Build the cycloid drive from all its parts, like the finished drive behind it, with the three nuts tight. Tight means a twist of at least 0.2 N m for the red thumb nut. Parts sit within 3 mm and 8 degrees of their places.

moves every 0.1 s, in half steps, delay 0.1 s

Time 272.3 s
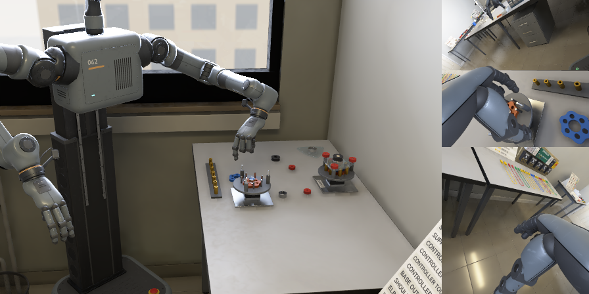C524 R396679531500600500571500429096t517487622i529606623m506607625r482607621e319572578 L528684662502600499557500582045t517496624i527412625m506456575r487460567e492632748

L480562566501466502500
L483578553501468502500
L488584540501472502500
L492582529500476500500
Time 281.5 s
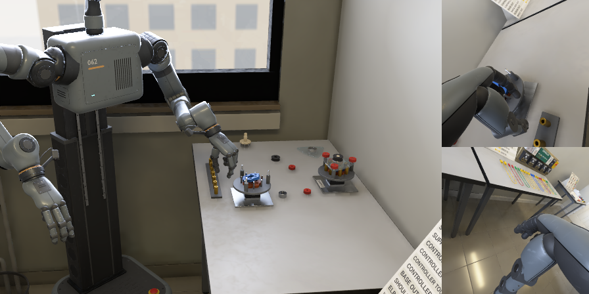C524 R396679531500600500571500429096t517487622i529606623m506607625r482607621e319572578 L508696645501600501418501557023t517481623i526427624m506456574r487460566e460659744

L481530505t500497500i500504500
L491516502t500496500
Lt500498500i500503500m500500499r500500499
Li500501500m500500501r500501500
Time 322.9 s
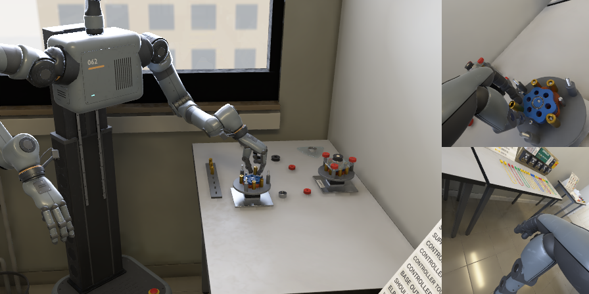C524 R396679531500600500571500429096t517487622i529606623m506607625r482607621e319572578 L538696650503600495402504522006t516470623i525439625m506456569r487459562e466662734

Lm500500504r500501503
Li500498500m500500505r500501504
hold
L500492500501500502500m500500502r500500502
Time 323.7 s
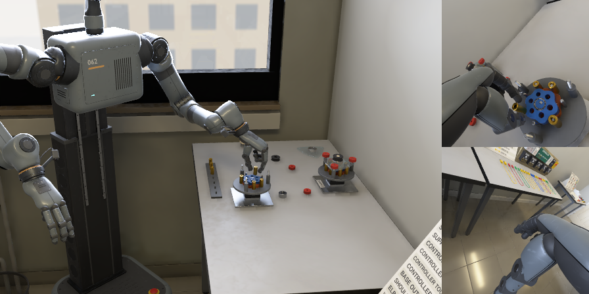C524 R396679531500600500571500429096t517487622i529606623m506607625r482607621e319572578 L538693650501600498402501522008t516471623i525436625m506456574r487460567e468662733

L500496500
hold
hold
L501500502
L502500503t501498500i500503500
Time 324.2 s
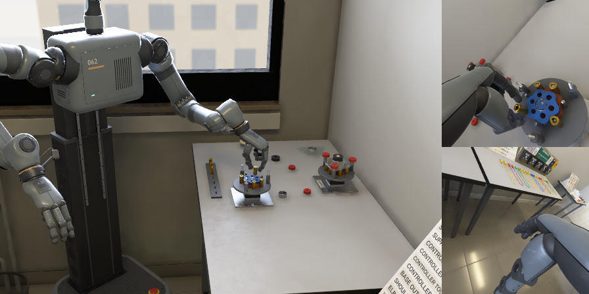C524 R396679531500600500571500429096t517487622i529606623m506607625r482607621e319572578 L538692650500600500402500522008t516471623i525436625m506456574r487460567e469662732

L502498503t500496500i499505500
hold
Lt500497500i500505500
Lt500497500i499505500
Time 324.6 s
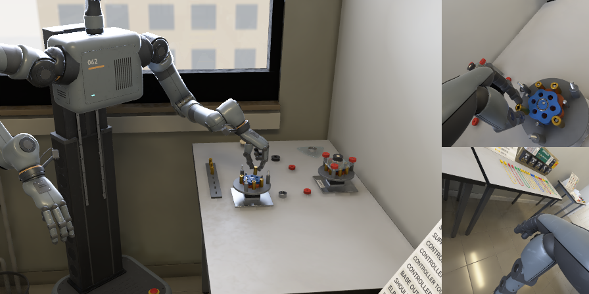C524 R396679531500600500571500429096t517487622i529606623m506607625r482607621e319572578 L539691650500600500402500522003t516468623i525440625m506456574r487460567e469662733

Lt501499500i500502499
Lt501497499i500504498m500500498r500500498
Li500503498m500500497r500500497
Lt500495499i499505499m500500497r500500497
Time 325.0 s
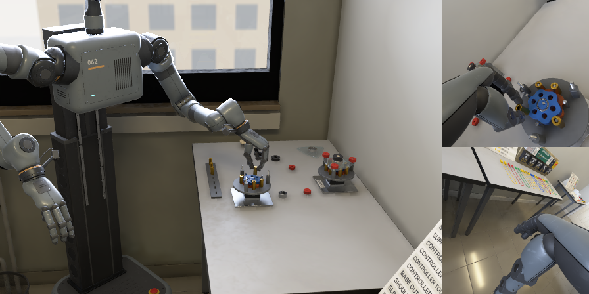C524 R396680531500600500571500429096t517487622i529606623m506607625r482607621e319572578 L539691650500600500402500522002t517468623i524442625m506456573r487460565e469662733

Lm500500497r500500497
Lr500499498
hold
L500488500
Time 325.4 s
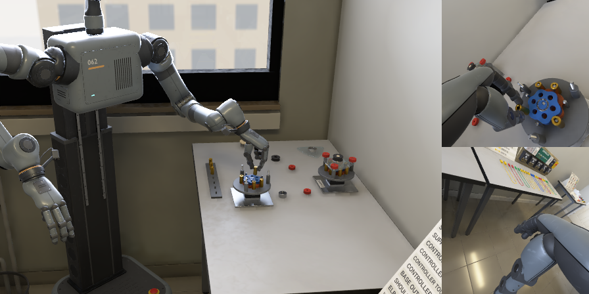C524 R396680531500600500571500429096t517487622i529606623m506607625r482607621e319572578 L539691650500600500402500522001t516467623i524442625m506456570r487459562e469662733

L498478497500504500500
L488476481502512499500
L476482466502522496500
L469488453504530495500
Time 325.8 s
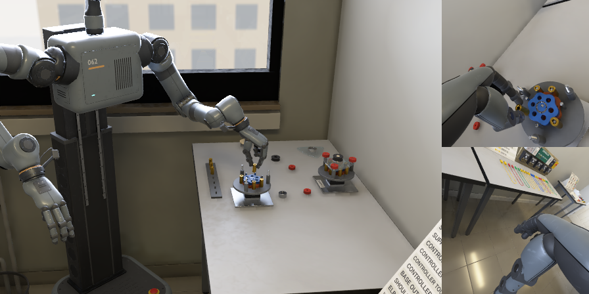C524 R396679531500600500571500429096t517487622i529606623m506607625r482607621e319572578 L537688648501600500404501528001t516467623i524442625m506456570r487459562e470661732

L465494448505532496500
L467494450505530496500
L471498456503526498500e520494490
L481506472502518499500
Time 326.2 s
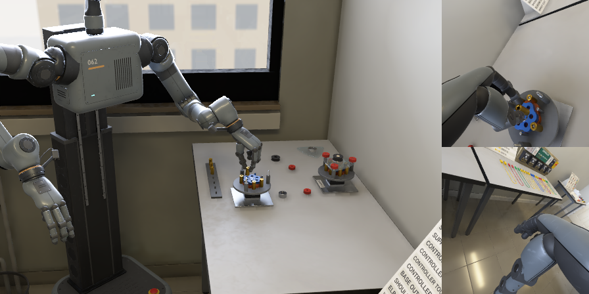C524 R396680531500600500571500429096t517487622i529606623m506607625r482607621e319572578 L530686637505600503413502548001t516467623i524442625m506456570r487459562e474661730

L490512487
L496508495500502500500
hold
hold
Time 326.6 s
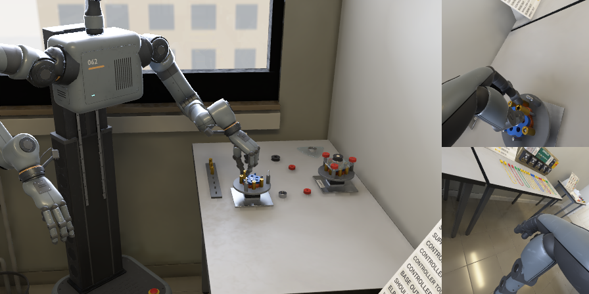C524 R396679531500600500571500429096t517487622i529606623m506607625r482607621e319572578 L528688634505600504416502554001t516467623i524442625m506456570r487459562e475660729

hold
L500502500498500497500
L499502498498500494500
L497506500t502496499m500500499r500500499
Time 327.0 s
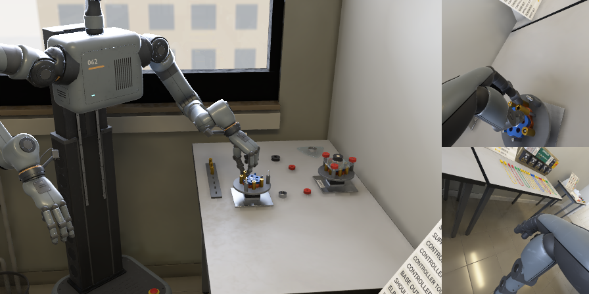C524 R396680531500600500571500429096t517487622i529606623m506607625r482607621e319572578 L529688634507600503416504553001t516467623i524442625m506456570r487459562e475660729

L500510500
L501512502
L501512502
L500512500
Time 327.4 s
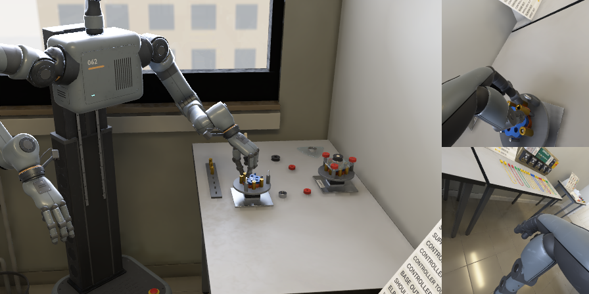C524 R396680531500600500571500429096t517487622i529606623m506607625r482607621e319572578 L529690634508600503416505553002t517467624i524442625m506456569r487459561e474660729

L500510500499500498500
L500510500
L500510500
L500512500
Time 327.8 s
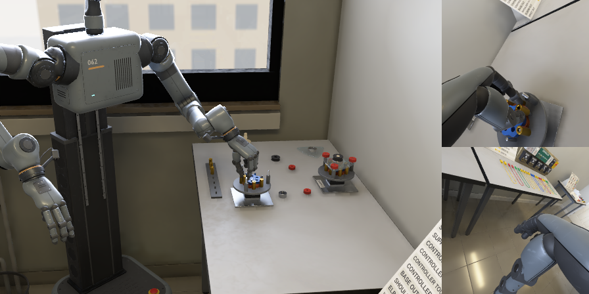C524 R396679531500600500571500429096t517487622i529606623m506607625r482607621e319572578 L529693634509600503416506553002t517467624i524442625m506456569r487459561e473661730

L500512500
L500510500
L500510500
L500512500
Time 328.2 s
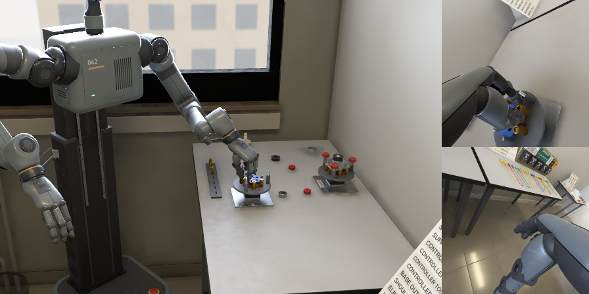C524 R396679531500600500571500429096t517487622i529606623m506607625r482607621e319572578 L529695634508600503416506553002t517468624i524443625m506456569r487459561e473661730

L500510500
L500506500
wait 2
Lt501498499i500502499
L501500502t500501500i500501500
Li500499500
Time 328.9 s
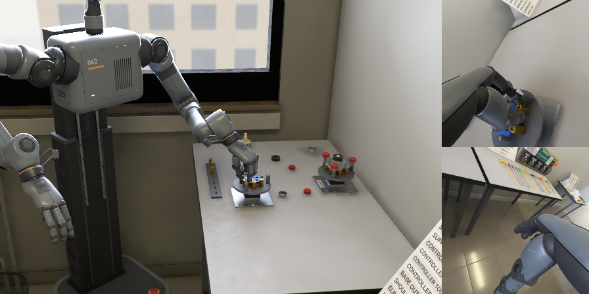C524 R396679531500600500571500429096t517487622i529606623m506607625r482607621e319572578 L529696634509600503416506553002t517468623i524443625m506456569r487459561e472661730

L501496502t500502500i500498500
L500486500t500502500i500498500
L503474500498498501500t500503500i500497500
L514470512498492504500i500495500m500500502r500500501
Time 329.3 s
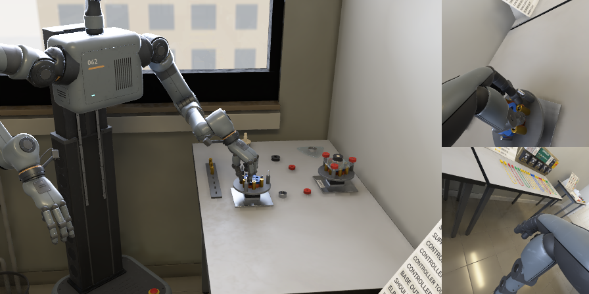C524 R396680531500600500571500429096t517487622i529606623m506607625r482607621e319572578 L529695634508600503416506553005t516470623i525440625m506456569r487459561e472661730

L525474526496486508500t501500500m500500504r500501503
L532490536495482509500i500498500m500500504r500501504
L534506537496482511500t500499500m500500503r500500504
L521516524498486507500m500500502
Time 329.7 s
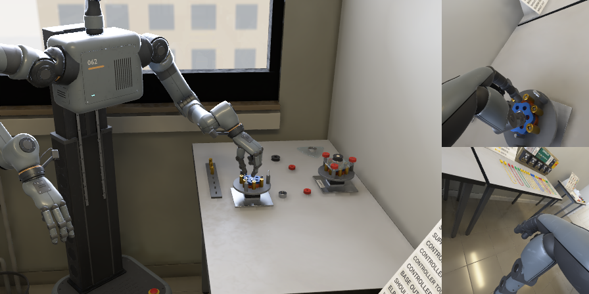C524 R396680531500600500571500429096t517487622i529606623m506607625r482607621e319572578 L533691639504600500411503545009t517471623i525436625m506456572r487460564e472661731

L509518508500494503500
L502512499m500500501r500500501
L500504500500500500500
hold
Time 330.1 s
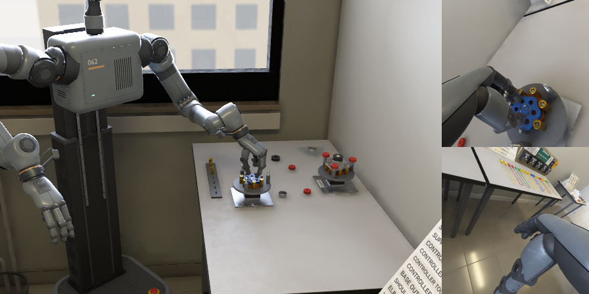C524 R396679531500600500571500429096t517487622i529606623m506607625r482607621e319572578 L536694642500600499408500540008t517471624i525436625m506456574r487459566e472661731

hold
L500500500
L500504500
L498508501
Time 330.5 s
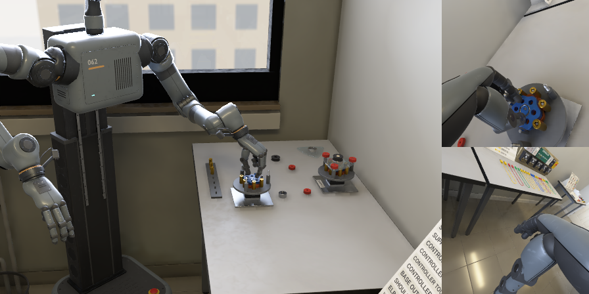C524 R396679531500600500571500429096t517487622i529606623m506607625r482607621e319572578 L536694642500600499408500540008t517471624i525436625m506456575r487459567e471661731

L498510501
L498508501
L500506500
L500504500
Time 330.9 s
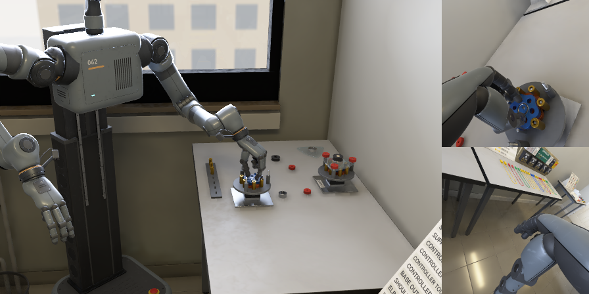C524 R396680531500600500571500429096t517487622i529606623m506607625r482607621e319572578 L535696642500600499408500540008t517471624i525436625m506456575r487459567e471661732

L500500500
hold
hold
hold
Lt501500500
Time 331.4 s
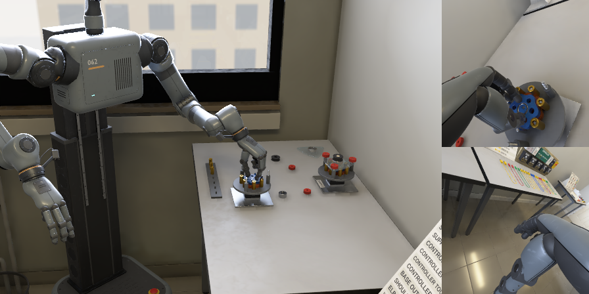C524 R396679531500600500571500429096t517487622i529606623m506607625r482607621e319572578 L535696642500600499408500540008t517471624i525436625m506456575r487459567e471661731

hold
L500500500500498500500
L500502500500496500500
L499502498500494500500
L497502500500490500500
L498502501500484500500
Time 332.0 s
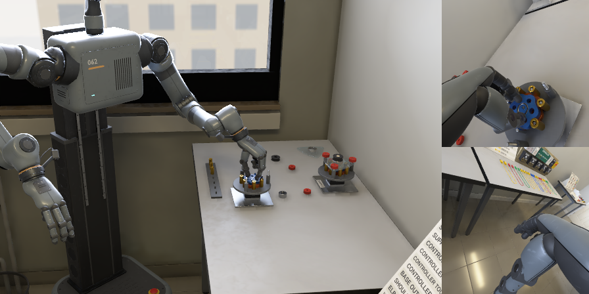C524 R396679531500600500571500429096t517487622i529606623m506607625r482607621e319572578 L535696642500600499407500537008t517471623i525436625m506456575r487459567e470662731

L500502500500482500500t500501500
L500500500500482500500
L500500500500484500500
L501502502500488500500
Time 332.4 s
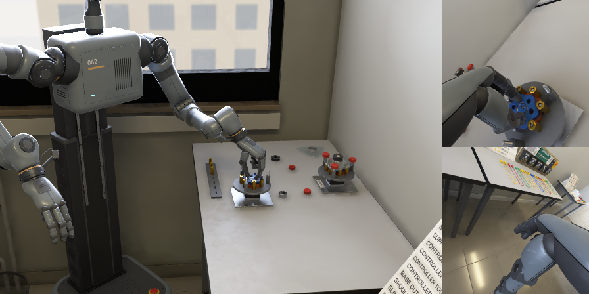C524 R396680531500600500571500429096t517487622i529606623m506607625r482607621e319572578 L535696642500600499403500526008t517471623i525436625m506456575r487459567e469663728

hold
hold
L500500500
Lt500500501
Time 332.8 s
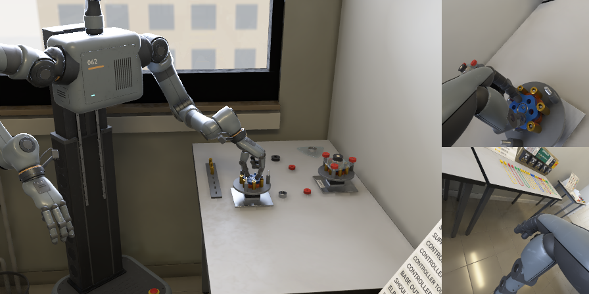C524 R396679531500600500571500429096t517487622i529606623m506607625r482607621e319572578 L535696642500600499402500521008t517471623i525436625m506456575r487459567e468664726

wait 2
L500502500
L502502499
L502500499
L500498500
L500492500t500500499
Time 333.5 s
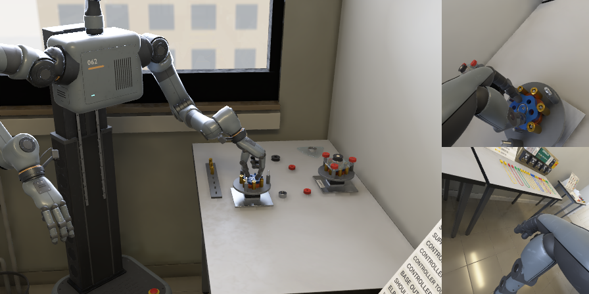C524 R396679531500600500571500429096t517487622i529606623m506607625r482607621e319572578 L535696642500600499402500521008t517471624i525436625m506456575r487459567e469664726

L500484500t500501499i500499499
L500474500t500504500i500497500
L495464504500498500500
L485452519500496500500t500502500
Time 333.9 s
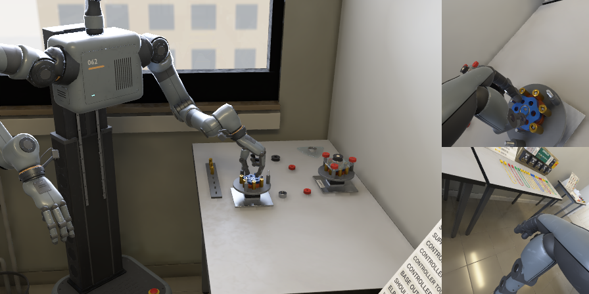C524 R396679531500600500571500429096t517487622i529606623m506607625r482607621e319572578 L535693642500600499402500521010t517472624i525435625m506456575r487459567e469664726

L469450539500494500500i500499500
L452466559502494499500
L441488571502492499500e450494563
L437508576501490502500e438488573
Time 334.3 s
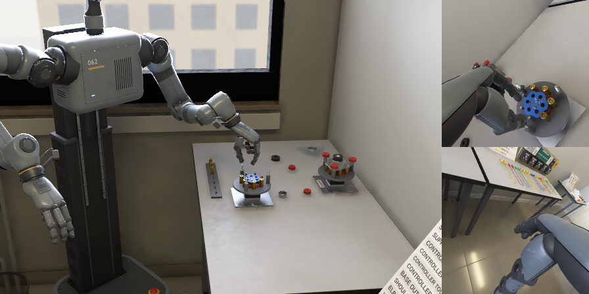C524 R396680531500600500571500429096t517487622i529606623m506607625r482607621e319572578 L529683649500600499401501517013t517474624i525433625m506456575r487459567e465664731

L437522576501490502500e428482573
L439534572501492502500e422476573
L441542571501492502500
L443546570500492500500
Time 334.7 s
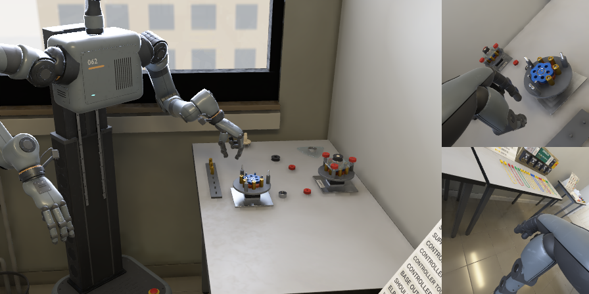C524 R396679531500600500571500429096t517487622i529606623m506607625r482607621e319572578 L515687665500600499401500510013t517474624i525433625m506456575r487459567e450660747

L444548568500492500500
L448546563500492500500
L456542554e443454541
L470536536501498502500e466466528
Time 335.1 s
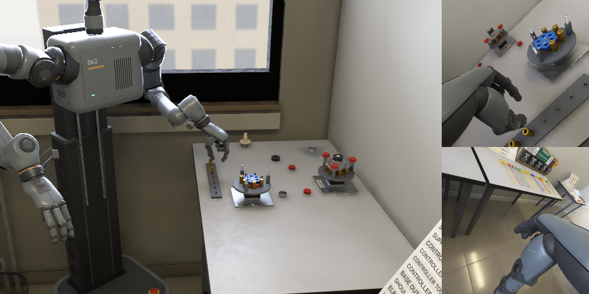C524 R396679531500600500571500429096t517487622i529606623m506607625r482607621e319572578 L503697680501600499400501504013t517474624i525433625m506456575r487459567e431651759

L483526521e483480513
L493514510e491492505
L498506504e497498502
Le500502500
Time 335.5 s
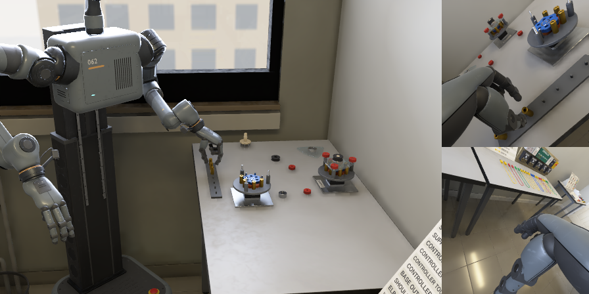C524 R396679531500600500571500429096t517487622i529606623m506607625r482607621e319572578 L499703685500600500400500504013t517474624i525433625m506456575r487459567e426646763

hold
L502502499t500499500i500502500
L504512499i500501500
L507524500i500501500
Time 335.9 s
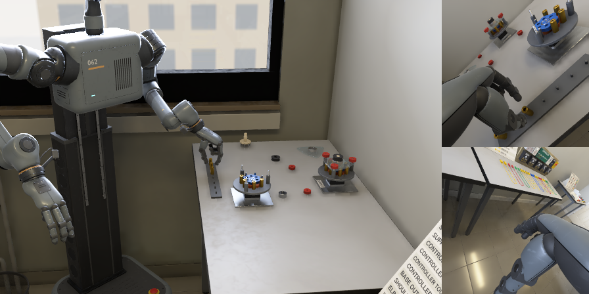C524 R396679531500600500571500429096t517487622i529606623m506607625r482607621e319572578 L499703685500600500400500504013t517474624i525433625m506456575r487459567e426646763

L504528499499498498500
L502526499
L500516500
hold
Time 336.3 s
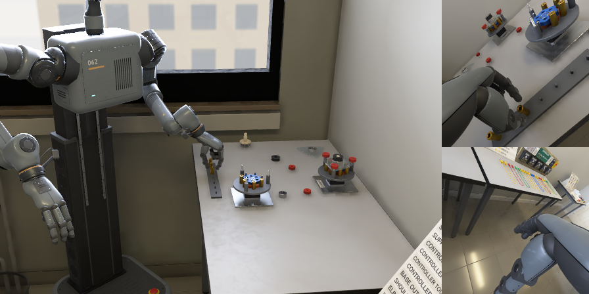C524 R396679531500600500571500429096t517487622i529606623m506607625r482607621e319572578 L499708685500600499400500503011t517473624i525434625m506456575r487459567e426647761

hold
Lt500498500i500504500
Lt500495500i500506500
Li500506500
Lt500496500i500506500
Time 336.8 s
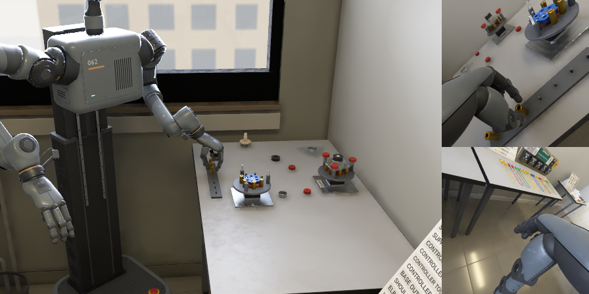C524 R396679531500600500571500429096t517487622i529606623m506607625r482607621e319572578 L500709685501600499400501503008t517471624i525438625m506456575r487459567e426648761

Lt500496500i500506500
Lt500498500
Lt501496499i500505498m500500499r500500499
Lm500500497r500500497
